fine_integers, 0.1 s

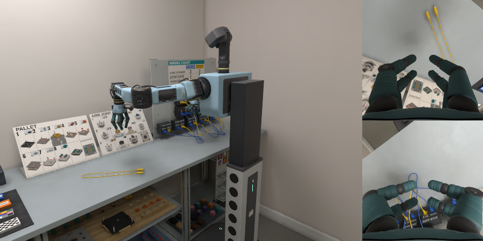R 347 -88 234, 0 0 -100, 48 88 0, 17, tips 19 -17 109, 19 17 109, -19 17 109, -19 -17 109. L 436 454 250, 1 0 -100, -42 91 0, 24, tips 18 20 131, 19 -20 131, -19 -20 131, -19 20 131. Base. Camera -770 1124 626, 70 -67 -25, -69 -72 -2
34672,-8782,23357,7747,30427,-42,1714,1857,-1684,10873,1857,1650,10904,-1857,1679,10912,-1857,-1683,10877,43623,45408,25049,-6813,30576,7,2389,1838,2020,13105,1857,-1989,13100,-1857,-2012,13100,-1857,2017,13127,0,0,0

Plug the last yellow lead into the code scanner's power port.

34691,-8770,23351,7746,30428,-39,1719,1857,-1632,10899,1857,1636,10880,-1857,1667,10907,-1857,-1743,10893,43645,45414,25037,-6812,30578,0,2472,1882,2041,13064,1857,-2106,13073,-1857,-2052,13048,-1857,2074,13089,-92,643,44
